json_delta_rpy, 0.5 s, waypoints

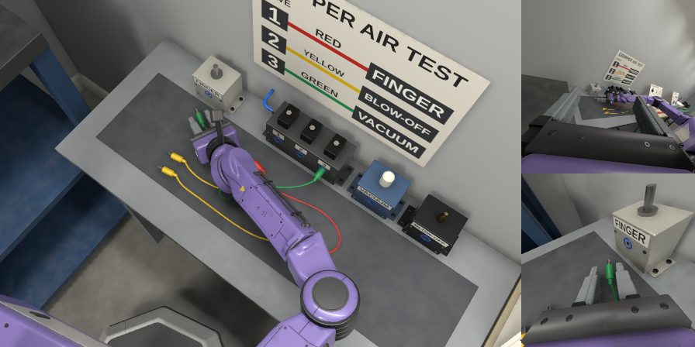R 635 62 22, 55 70 -45, 79 -62 0, 30. L 323 458 366, 72 -69 -7, -64 -71 30, 94. Camera 206 -293 1010, 34 16 -93, 42 -91 0

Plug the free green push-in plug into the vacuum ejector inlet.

{"right": {"position": {"x": 1.5, "y": 1.4, "z": -5.2}, "rotation": {"roll": 0.3, "pitch": -0.3, "yaw": -0.2}}}
